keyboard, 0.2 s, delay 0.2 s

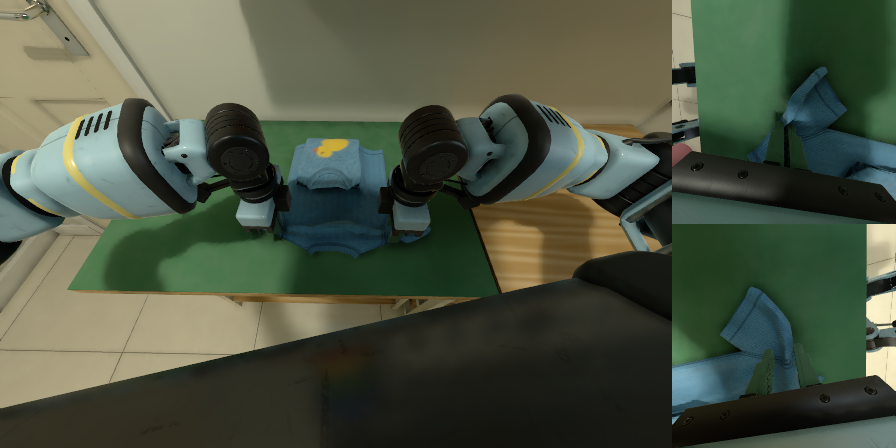R 117 394 228, 0 100 1, -4 1 -100, 27. L -123 396 236, 1 100 1, 4 -1 100, 3. Base. Camera 430, 0 85 52, 100 0 0

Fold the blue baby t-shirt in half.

R> r8 s1 q3 z40 L> l1 x2
